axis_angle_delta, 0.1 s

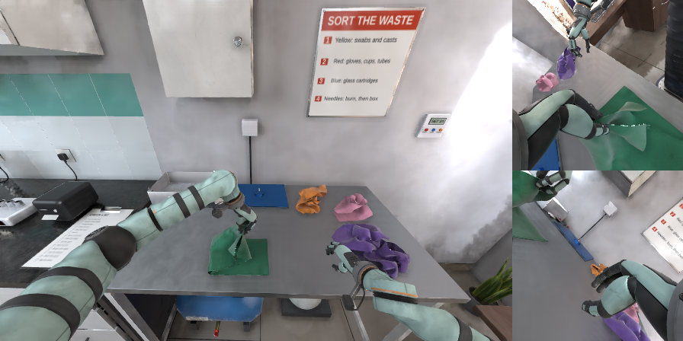R 450 -235 77, 42 8 -90, 88 18 43, 26, tips 13 20 105, 18 59 105, 3 59 105. L 518 56 121, -2 23 -97, -4 97 23, 0, tips 12 -31 105, 17 -43 106, 3 -43 106. Base. Head 2 27. Camera 109 1 599, 87 2 -50, 3 -100 0

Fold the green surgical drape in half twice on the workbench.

right position: 0.0 0.0 0.0; gripper: 2.6; thumb: 0.0 -0.1 0.0; index: 0.0 0.0 0.0
left position: 0.2 -2.3 -2.0; rotation: 1.00 -0.10 0.00 3.6; thumb: 0.2 -2.3 -0.9; index: -0.1 1.5 -0.7; middle: 0.1 0.8 -0.4
